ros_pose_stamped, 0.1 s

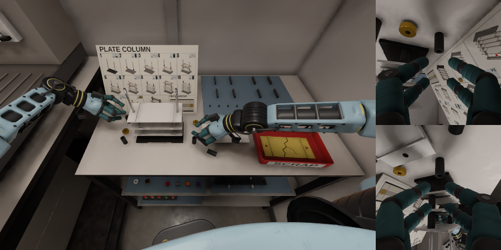R 436 -140 88, 42 55 -73, -80 60 -1, 20, tips 19 -19 130, 19 17 130, -19 18 130, -19 -18 130. L 621 157 86, 9 -69 -72, 99 14 0, 28, tips 18 22 131, 19 -22 131, -19 -22 131, -19 22 131. Base. Camera 125 -19 576, 58 -14 -80, -24 -97 0
right_pose: {position: {x: 0.4359, y: -0.1403, z: 0.0882}, orientation: {x: -0.415, y: 0.831, z: 0.162, w: 0.334}}
right_gripper: {position: 0.0202}
right_thumb: {thumb_x: 0.0186, thumb_y: -0.0190, thumb_z: 0.1304}
right_index: {index_x: 0.0186, index_y: 0.0175, index_z: 0.1301}
right_middle: {middle_x: -0.0186, middle_y: 0.0178, middle_z: 0.1301}
right_ring: {ring_x: -0.0186, ring_y: -0.0184, ring_z: 0.1299}
left_pose: {position: {x: 0.6206, y: 0.1567, z: 0.0861}, orientation: {x: 0.609, y: 0.699, z: -0.246, w: 0.282}}
left_gripper: {position: 0.0277}
left_thumb: {thumb_x: 0.0185, thumb_y: 0.0220, thumb_z: 0.1311}
left_index: {index_x: 0.0186, index_y: -0.0219, index_z: 0.1312}
left_middle: {middle_x: -0.0186, middle_y: -0.0219, middle_z: 0.1310}
left_ring: {ring_x: -0.0186, ring_y: 0.0217, ring_z: 0.1309}
base: {forward: 0.0000, left: 0.0000, turn_left: 0.000}

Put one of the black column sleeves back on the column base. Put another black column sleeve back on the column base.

right_pose: {position: {x: 0.4340, y: -0.1416, z: 0.0851}, orientation: {x: -0.412, y: 0.831, z: 0.164, w: 0.335}}
right_gripper: {position: 0.0279}
right_thumb: {thumb_x: 0.0186, thumb_y: -0.0224, thumb_z: 0.1315}
right_index: {index_x: 0.0186, index_y: 0.0222, index_z: 0.1314}
right_middle: {middle_x: -0.0186, middle_y: 0.0225, middle_z: 0.1313}
right_ring: {ring_x: -0.0186, ring_y: -0.0217, ring_z: 0.1312}
left_pose: {position: {x: 0.6213, y: 0.1570, z: 0.0849}, orientation: {x: 0.609, y: 0.700, z: -0.245, w: 0.282}}
left_gripper: {position: 0.0279}
left_thumb: {thumb_x: 0.0185, thumb_y: 0.0221, thumb_z: 0.1315}
left_index: {index_x: 0.0186, index_y: -0.0224, index_z: 0.1312}
left_middle: {middle_x: -0.0186, middle_y: -0.0216, middle_z: 0.1312}
left_ring: {ring_x: -0.0186, ring_y: 0.0216, ring_z: 0.1311}
